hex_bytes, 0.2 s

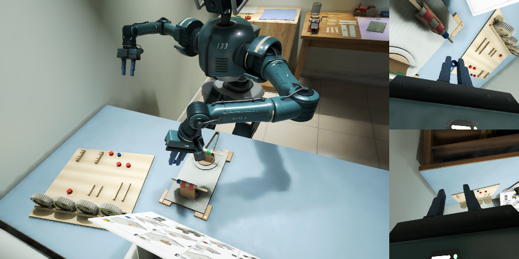R -399 549 1032, -17 80 -57, 96 1 -28, 39. L -116 575 453, -44 89 -4, -88 -44 -18, 14. Base. Camera 712, -6 69 72, 100 9 0

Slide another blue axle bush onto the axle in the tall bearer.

800800800800800800A4B896732787810757672ED0800800800
